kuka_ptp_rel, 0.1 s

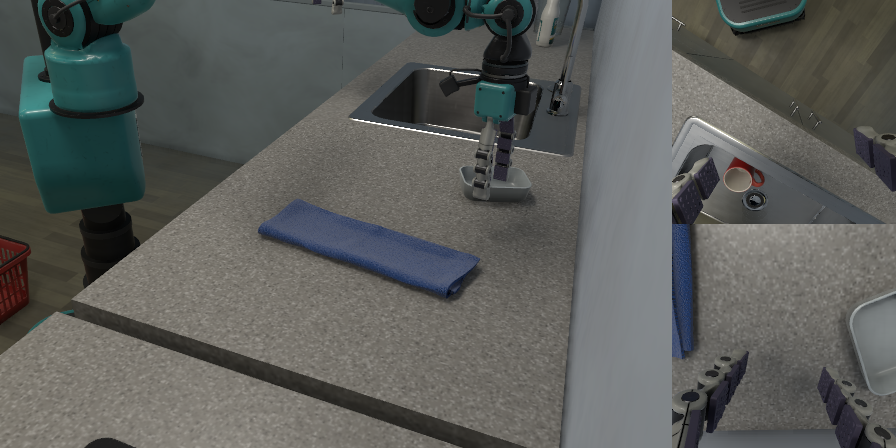R joints 43 64 104 0 86 15, 582 -692 998, 5 -4 -100, 85 53 2, 68. L joints -16 29 110 0 90 16, 589 21 1121, 0 0 -100, 0 100 0, 116. Torso joints 234. Camera 19 -1349 1405, 35 78 -52, 92 -39 3

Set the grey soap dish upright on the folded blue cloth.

R: PTP_REL {A1 -1.07, A2 0.06, A3 0.12, A4 -0.01, A5 0.04, A6 -3.13}
R: GRIP(84.9)
